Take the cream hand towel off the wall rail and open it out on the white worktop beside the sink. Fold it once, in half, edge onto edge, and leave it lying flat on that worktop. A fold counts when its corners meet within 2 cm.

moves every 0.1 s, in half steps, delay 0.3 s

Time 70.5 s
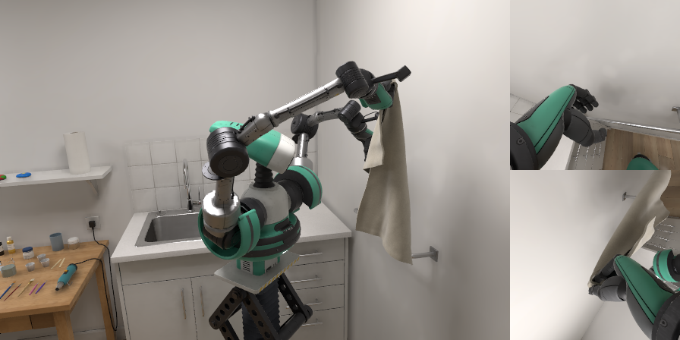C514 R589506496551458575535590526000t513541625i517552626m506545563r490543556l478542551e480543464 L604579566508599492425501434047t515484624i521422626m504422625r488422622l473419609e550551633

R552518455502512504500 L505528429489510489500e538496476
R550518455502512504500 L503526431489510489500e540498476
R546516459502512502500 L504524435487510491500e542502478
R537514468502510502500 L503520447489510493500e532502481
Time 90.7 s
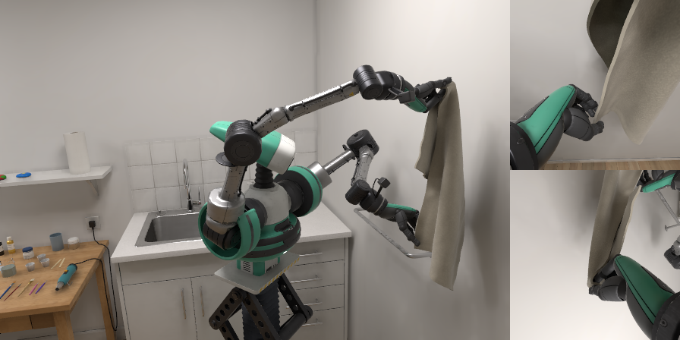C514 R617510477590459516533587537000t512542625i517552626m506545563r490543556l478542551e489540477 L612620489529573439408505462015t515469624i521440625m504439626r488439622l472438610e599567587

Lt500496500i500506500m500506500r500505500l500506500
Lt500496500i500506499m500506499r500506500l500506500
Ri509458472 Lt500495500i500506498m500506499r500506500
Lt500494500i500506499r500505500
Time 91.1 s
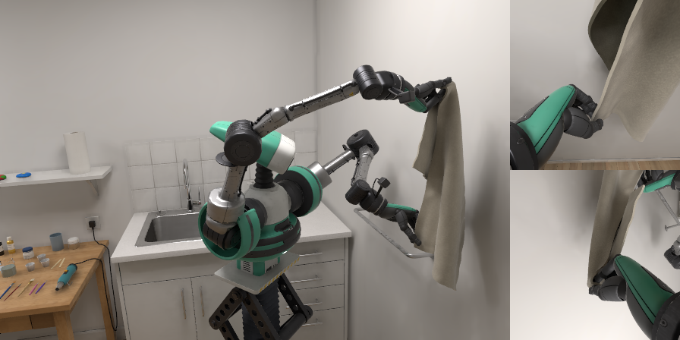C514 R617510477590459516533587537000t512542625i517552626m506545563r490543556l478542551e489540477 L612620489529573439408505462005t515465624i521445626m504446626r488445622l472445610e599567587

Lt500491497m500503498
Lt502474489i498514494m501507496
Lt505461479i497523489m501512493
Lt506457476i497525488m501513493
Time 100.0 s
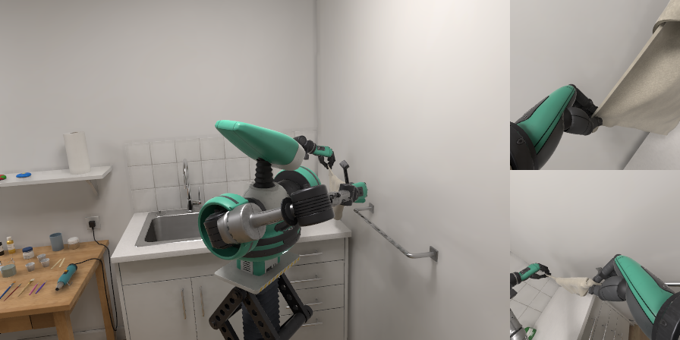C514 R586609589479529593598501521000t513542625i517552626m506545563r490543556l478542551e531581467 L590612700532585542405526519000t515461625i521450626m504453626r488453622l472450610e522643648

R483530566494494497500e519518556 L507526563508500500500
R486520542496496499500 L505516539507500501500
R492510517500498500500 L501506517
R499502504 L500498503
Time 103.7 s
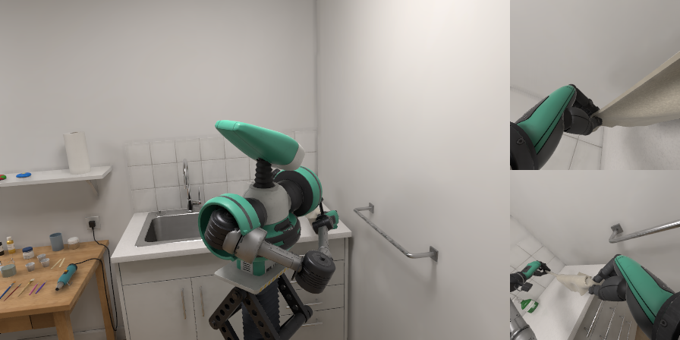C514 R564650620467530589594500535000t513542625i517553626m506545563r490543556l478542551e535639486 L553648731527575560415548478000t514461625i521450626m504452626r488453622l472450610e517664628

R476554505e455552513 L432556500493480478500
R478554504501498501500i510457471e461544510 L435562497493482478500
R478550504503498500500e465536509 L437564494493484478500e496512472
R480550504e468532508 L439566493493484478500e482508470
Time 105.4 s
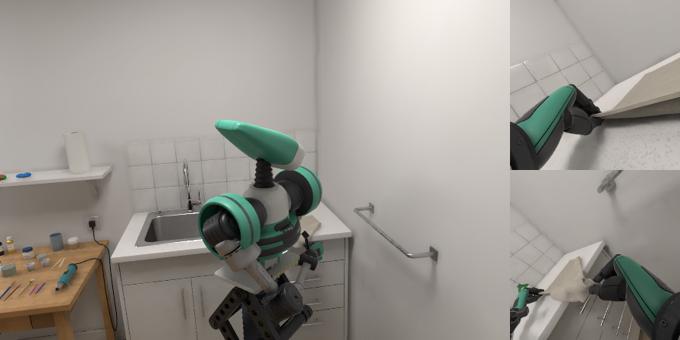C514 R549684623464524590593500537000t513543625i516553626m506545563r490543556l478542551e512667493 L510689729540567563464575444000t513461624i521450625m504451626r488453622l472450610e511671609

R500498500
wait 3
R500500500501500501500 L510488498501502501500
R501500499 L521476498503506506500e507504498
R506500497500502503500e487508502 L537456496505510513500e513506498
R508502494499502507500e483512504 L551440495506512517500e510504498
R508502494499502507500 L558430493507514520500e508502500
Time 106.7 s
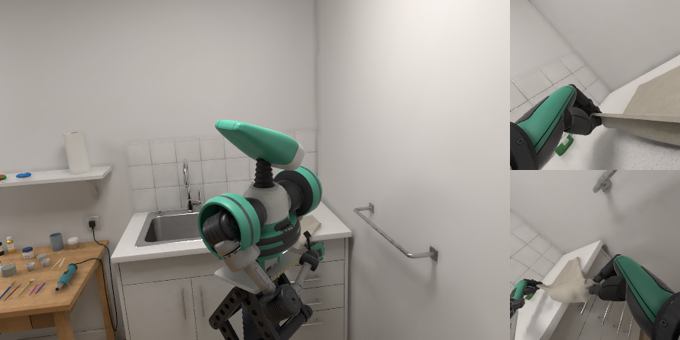C514 R550685623464523591593504536000t513543625i516553626m506545563r490543556l478542551e510669494 L520677728537569562451572451000t513461624i521450626m504451626r488453622l472450610e513672608

R510506495499504510500e481510509 L560428485507518520500
R510512493496504513500e471516514 L560430476507516520500e497492519
R511514491497506519500e464520519 L558432469508514518500e502494515
R514518491495508520500i510457471e460520523 L559434462506514517500e496492513
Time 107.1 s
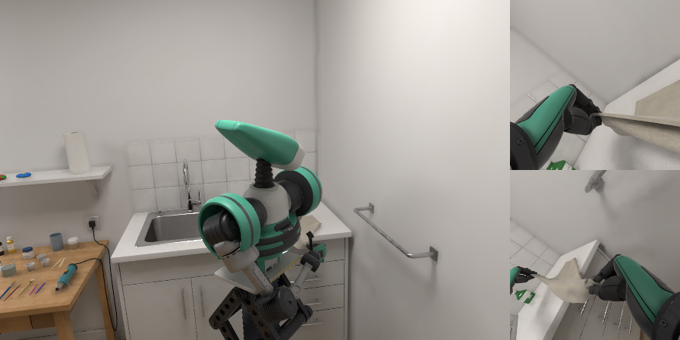C514 R552685622466521592594509533000t513542625i516553626m506545563r490543556l478542551e507670495 L533662726533571562435565461000t513461624i521450626m504452626r488453622l472450610e511671610

R514520491495510520500e468514520 L558434458505514515500e488488516
R512524490495510523500e479508514 L556434456506514517500e487484520
R514524488495508523500e485506511 L557436455505516518500e488482527
R514522491495508523500e491504510 L557436455505516518500
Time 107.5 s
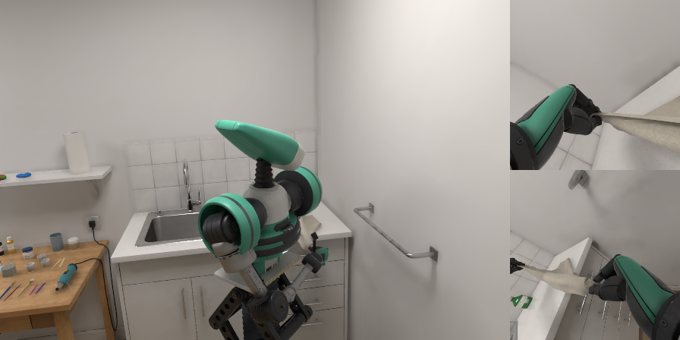C514 R555688620467519592593521529000t513542625i516553626m506545563r490543556l478542551e500674498 L546648719530572562422556472000t514461624i521450626m504452626r488453622l472450610e510670613

R514522491495510523500e499500504 L556438454506516517500
R514522491495510523500 L553442448505516515500
R514524488497510524500 L550450440504516517500
R514526488500510527500 L547456431505518518500
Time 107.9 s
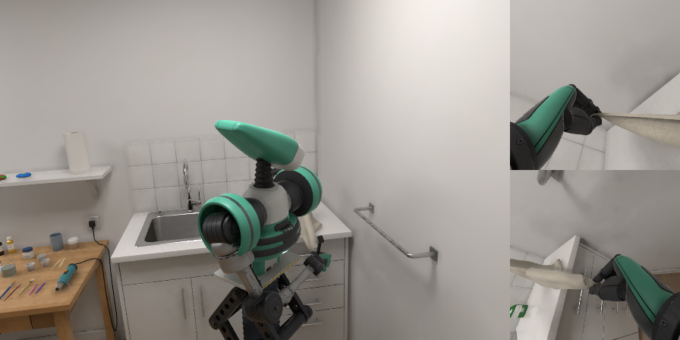C514 R557693618470517594591535523000t512543625i516553626m506545563r490543556l478542551e497675501 L556636711527574562414548481000t514461624i521450626m504452626r488453622l472450610e508666619

R515526487500510530500 L545462427505518518500
R515524489498512528500e506498503 L542464427504518517500e504476534
R514522491498510526500e514496497 L540466433502518515500e529484540
R511518491499508518500e511496497 L530474449502514513500e530488535
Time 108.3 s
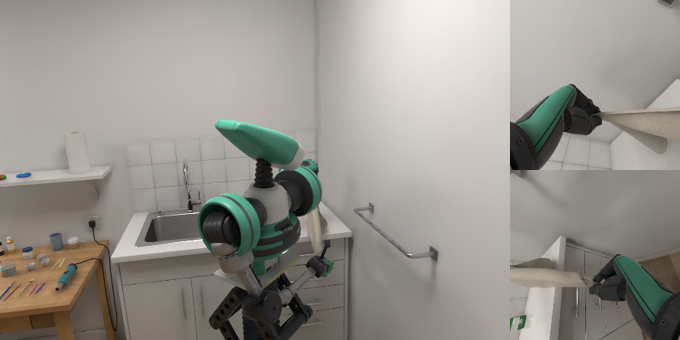C514 R560698616474513596583554515000t512543625i517553626m506545563r490543556l478542551e496675502 L569624697525575562407535495000t514460624i521450626m504452626r488453622l472450610e505660625

R508512494501506514500 L521482468500508508500
R503506497 L509490484
L501496496499502501500
hold
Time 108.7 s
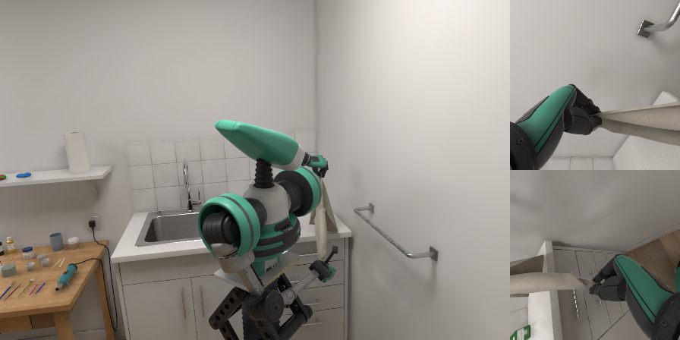C514 R563703614479509597573568509000t512543625i517552626m506545563r490543556l478542551e498675502 L577618684523576561403524507000t514460624i521450626m504452626r488453622l472450610e509657632

hold
hold
hold
hold
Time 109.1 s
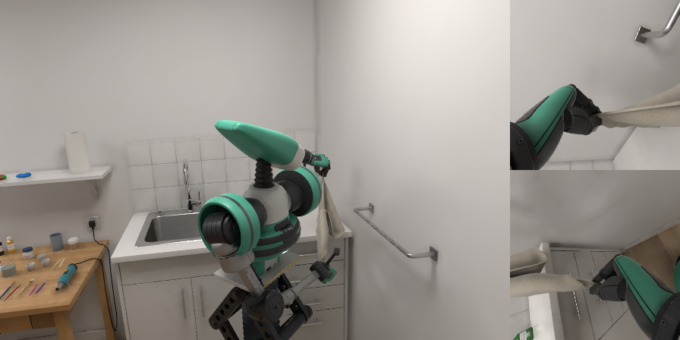C514 R564704614480508598571570508000t511543625i517552626m506545563r490543556l478542551e498675502 L579616682523577560403522508000t514460624i521450626m504452626r488453622l472450610e509655634

R501502499 L500498500
hold
hold
hold
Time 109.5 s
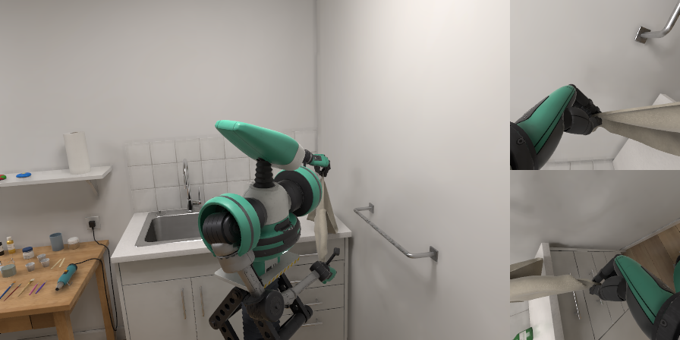C514 R564704614480508598571570508000t511543625i517552626m506545563r490543556l478542551e498675502 L579616682523577560403522508000t514460624i521450626m504452626r488453622l472450610e509655634

R499498499
L499498499
hold
hold
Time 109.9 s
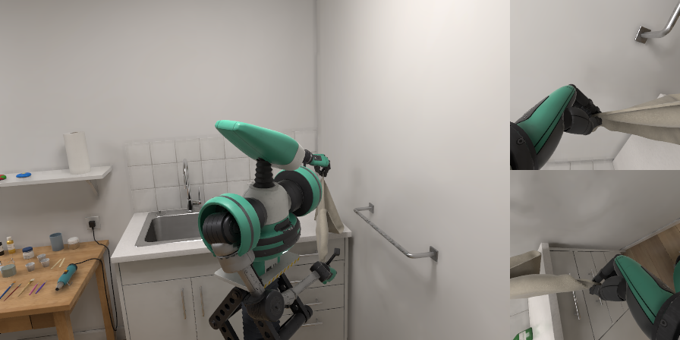C514 R564704614480509598571570508000t511543625i517552626m506545563r490543556l478542551e498675502 L579616682523577560403522508000t514460624i521450626m504452626r488453622l472450610e509655634

hold
hold
hold
hold
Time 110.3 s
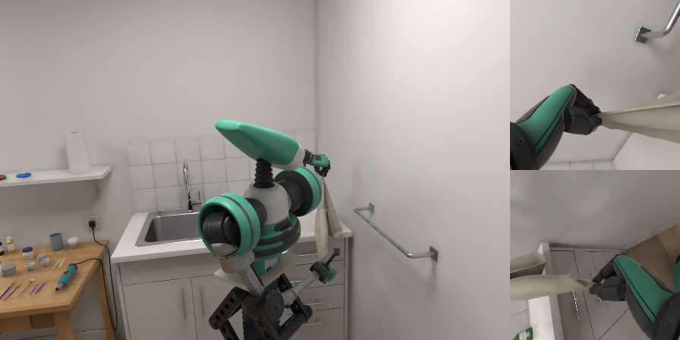C514 R564704613480508598571570508000t511543625i517552626m506545563r490543556l478542551e498675502 L579616682523576560403522508000t514460624i521450626m504452626r488453622l472450610e509655634

hold
hold
hold
hold
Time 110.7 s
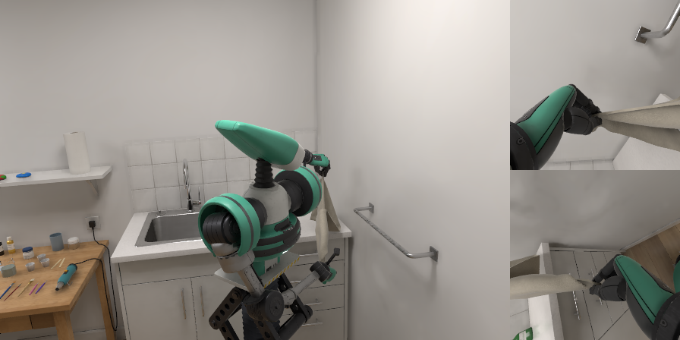C514 R564704613480508598571570508000t511543625i517552626m506545563r490543556l478542551e498675502 L579616682523576560403522508000t514460624i521450626m504452626r488453622l472450610e509655634

hold
hold
hold
hold
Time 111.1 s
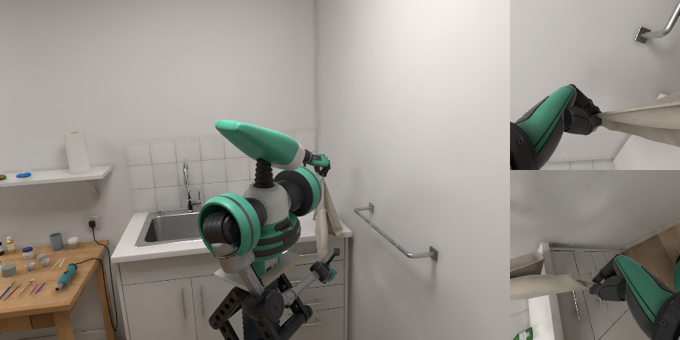C514 R564704613480508598571570508000t511543625i517552626m506545563r490543556l478542551e498675502 L579616682523577560403522508000t514460624i521450626m504452626r488453622l472450610e509655634

hold
hold
hold
hold
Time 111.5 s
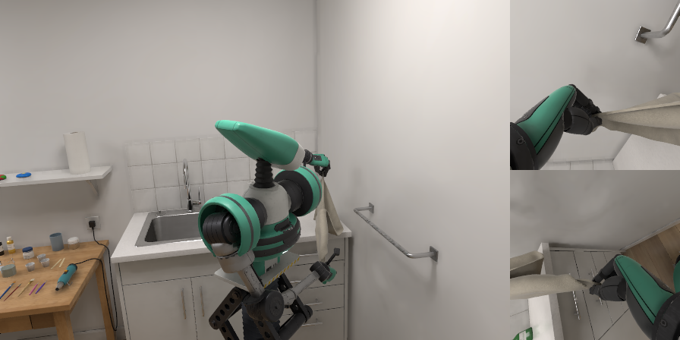C514 R564704613480508598571570508000t511543625i517552626m506545563r490543556l478542551e498675502 L579616682523577560403522508000t514460624i521450626m504452626r488453622l472450610e509655634

hold
hold
hold
hold
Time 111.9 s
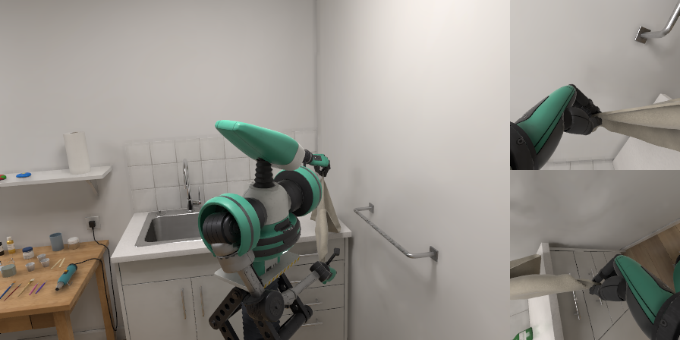C514 R564704613480508598571570508000t511543625i517552626m506545563r490543556l478542551e498675502 L579616682523577560403522508000t514460624i521450626m504452626r488453622l472450610e509655634

hold
hold
hold
hold
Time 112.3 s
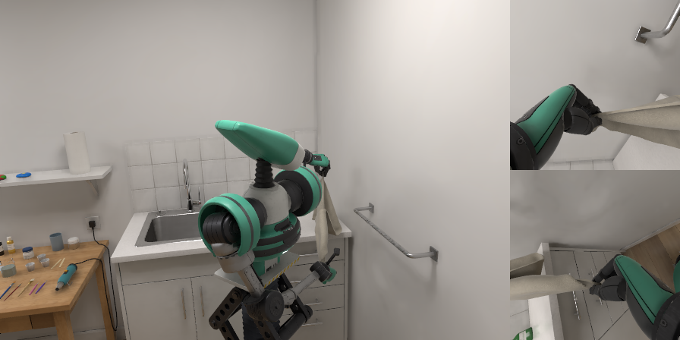C514 R564704613480508598571570508000t511543625i517552626m506545563r490543556l478542551e498675502 L579616682523577560403522508000t514460624i521450626m504452626r488453622l472450610e509655634

hold
hold
hold
hold
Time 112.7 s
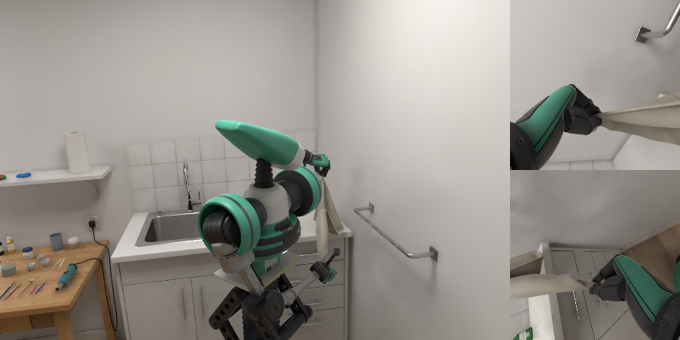C514 R564704613480508598571570508000t512543625i517552626m506545563r490543556l478542551e498675502 L579616682523577560403522508000t514460624i521450626m504452626r488453622l472450610e509655634

hold
hold
hold
hold
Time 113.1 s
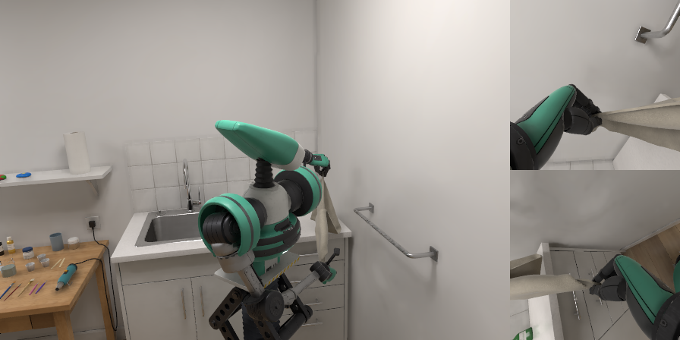C514 R564704613480508598571570508000t512543625i517552626m506545563r490543556l478542551e498675502 L579616682523577560403522508000t514460624i521450626m504452626r488453622l472450610e509655634

hold
hold
hold
hold
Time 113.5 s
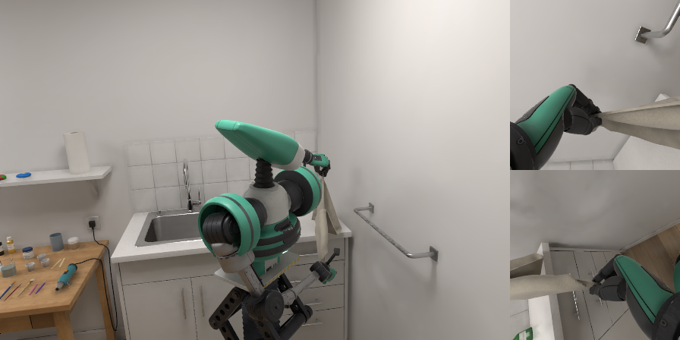C514 R564704613480508598571570508000t512543625i517552626m506545563r490543556l478542551e498675502 L579616682523577560403522508000t514460624i521450626m504452626r488453622l472450610e509655634

hold
hold
hold
hold
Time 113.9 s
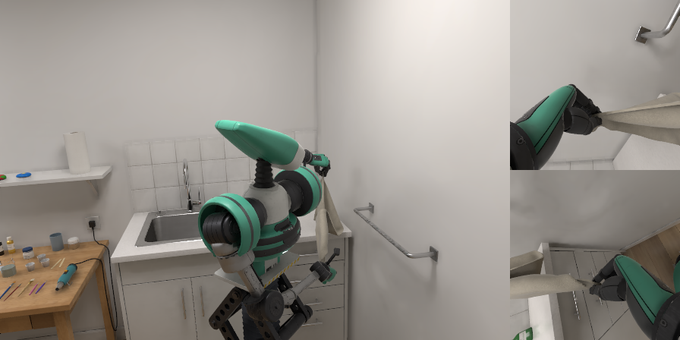C514 R564704613480508598571570508000t512543625i517552626m506545563r490543556l478542551e498675502 L579616682523577560403522508000t514460624i521450626m504452626r488453622l472450610e509655634

hold
hold
hold
hold
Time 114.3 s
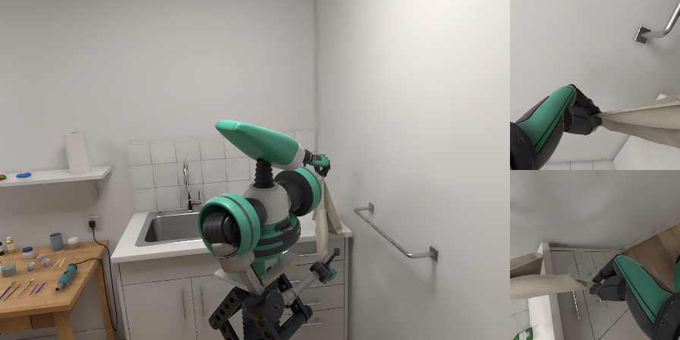C514 R564704613480508598571570508000t512543625i517552626m506545563r490543556l478542551e498675502 L579616682523577560403522508000t514460624i521450626m504452626r488453622l472450610e509655634

hold
hold
hold
hold
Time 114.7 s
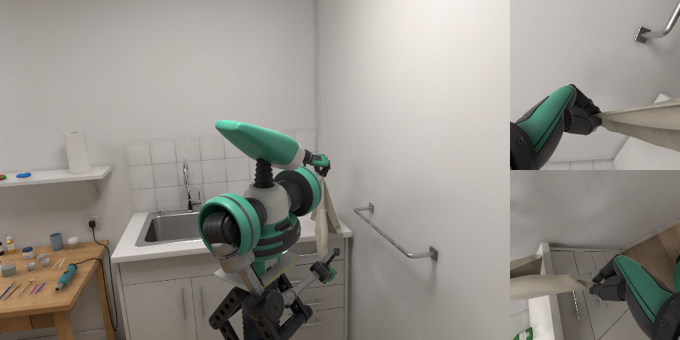C514 R564704613480508598571570508000t512543625i517552626m506545563r490543556l478542551e498675502 L579616682523577560403522508000t514460624i521450626m504452626r488453622l472450610e509655634

hold
hold
hold
hold
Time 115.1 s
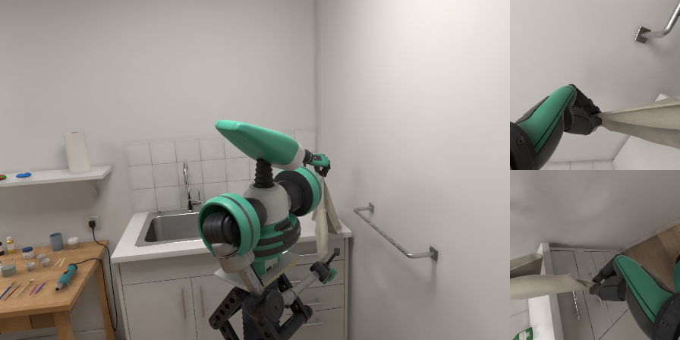C514 R564704613480508598571570508000t512543625i517552626m506545563r490543556l478542551e498675502 L579616682523577560403522508000t514460624i521450626m504452626r488453622l472450610e509655634

hold
hold
R501504499501500501500 L501496490499506501500
R500508497503500503500 L502494477497512503500
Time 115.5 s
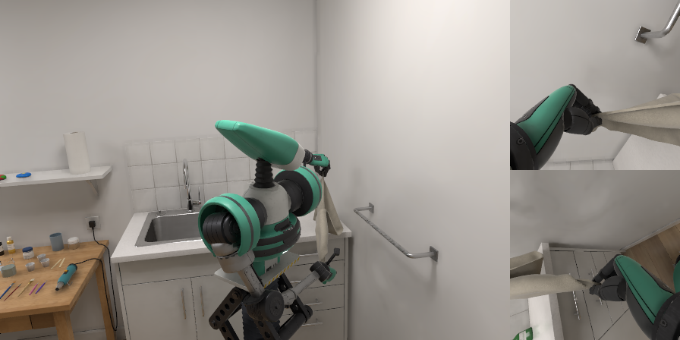C514 R564704613480508598571570508000t512543625i517552626m506545563r490543556l478542551e498675502 L579616682523577560403522508000t514460624i521450626m504452626r488453622l472450610e509655634

R498514496506502505500 L504488460492520506500
R498518493509502508500 L505486445488526508500
R498522493509502511500 L507484436486532509500
R500522492510502509500 L507484433486534509500e497470524
